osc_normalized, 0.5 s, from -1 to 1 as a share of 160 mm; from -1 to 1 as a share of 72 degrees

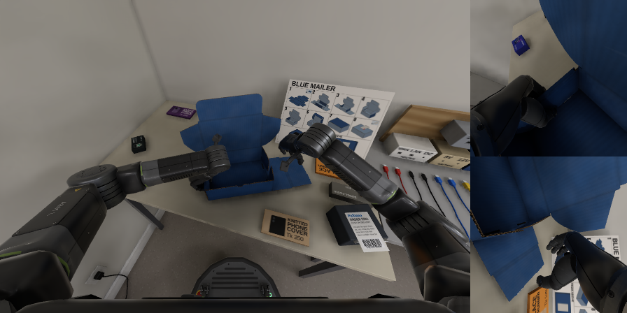R 496 -227 914, 14 -42 -90, 84 53 -11, 62, tips 15 8 124, 21 86 125, 4 85 125, -12 86 122, -28 88 110. L 448 120 820, 16 -18 -97, -8 -98 17, 3, tips 17 -32 123, 20 -51 125, 3 -49 125, -12 -46 121, -28 -49 110. Base. Head 0 49. Camera 81 -1 1409, 64 0 -77, 0 -100 0

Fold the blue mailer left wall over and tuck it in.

[0.003, -0.240, -0.055, 0.151, 0.129, -0.509, -0.29, 0.000, 0.000, 0.000, 0.000, 0.000, 0.000, 0.000, 0.000, 0.000, 0.000, 0.000, 0.000, -0.001, 0.010, -0.004, 0.000, 0.002, 0.001, -0.005, -0.002, 0.000, 1.00, -0.012, 0.045, 0.032, 0.002, -0.034, 0.026, -0.001, -0.016, 0.011, -0.003, -0.006, 0.006, 0.000, 0.000, 0.000, 0.000, 0.000, 0.000, 0.000, 0.000]
